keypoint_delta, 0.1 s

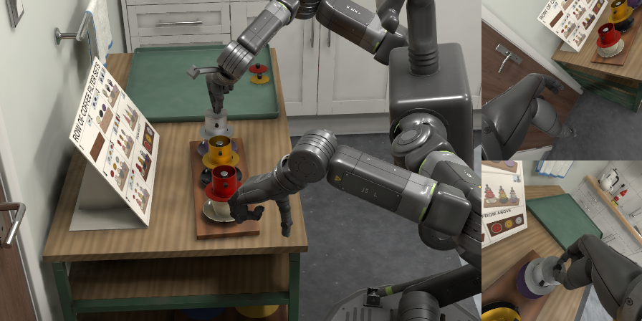R -87 933 1658, -4 100 7, -35 -8 94, 4, tips 16 33 124, 16 58 126, 7 45 62, -11 43 56, -22 42 51. L 22 859 1072, 0 100 1, 87 0 -50, 80, tips 15 1 125, 24 -95 126, 6 -94 125, -10 -40 66, -21 -39 60. Base. Camera 1099, -1 56 83, 100 2 0

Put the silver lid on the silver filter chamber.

R500502500498500505501500497t501510497i502489496m500500501r500500500l500500500 L500500500504500498496500502t500501500i500500500m500500500l500500500 B500500500
